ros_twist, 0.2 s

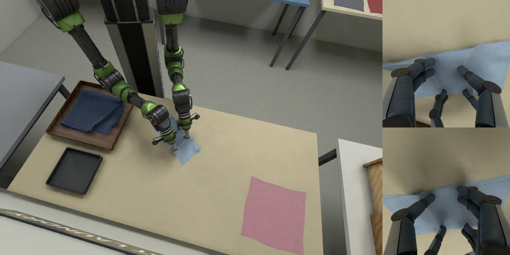R 489 168 19, -7 0 -100, -86 -51 6, 41, tips 0 -30 145, 12 28 147, -12 29 147. L 430 245 29, 1 -8 -100, 95 30 -1, 41, tips 0 30 145, 12 -29 147, -12 -29 146. Base. Camera 922 214 1016, -46 7 -88, 9 100 3

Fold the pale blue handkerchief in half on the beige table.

right_twist: {linear: {x: -0.001, y: -0.003, z: -0.001}, angular: {x: 0.08, y: -0.07, z: 0.00}}
right_gripper: {position: 0.047}
right_thumb: {thumb_x: 0.000, thumb_y: 0.000, thumb_z: 0.000}
right_index: {index_x: 0.000, index_y: 0.000, index_z: 0.000}
right_middle: {middle_x: 0.000, middle_y: 0.000, middle_z: 0.000}
left_twist: {linear: {x: -0.006, y: -0.008, z: -0.015}, angular: {x: 0.00, y: 0.00, z: 0.00}}
left_gripper: {position: 0.042}
left_thumb: {thumb_x: 0.000, thumb_y: 0.000, thumb_z: 0.000}
left_index: {index_x: 0.000, index_y: 0.000, index_z: 0.000}
left_middle: {middle_x: 0.000, middle_y: 0.000, middle_z: 0.000}
cmd_vel: {linear: {x: 0.000, y: 0.000}, angular: {z: 0.00}}
